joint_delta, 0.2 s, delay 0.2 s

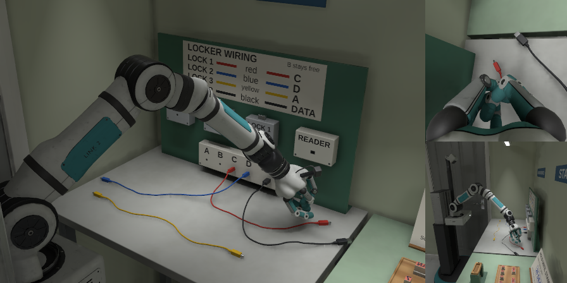R joints 20 47 84 118 -25 87, 741 -343 69, 39 -54 -74, -44 60 -67, 32, tips 0 20 121, -21 6 82, 16 21 147, -16 21 146, 11 13 100. Torso joints 613. Base. Camera -394 -711 788, 77 48 -41, 53 -85 1

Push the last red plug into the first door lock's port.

R504516480508500489505t500508486i501500510m500500500r501500500l506496494 B500500500
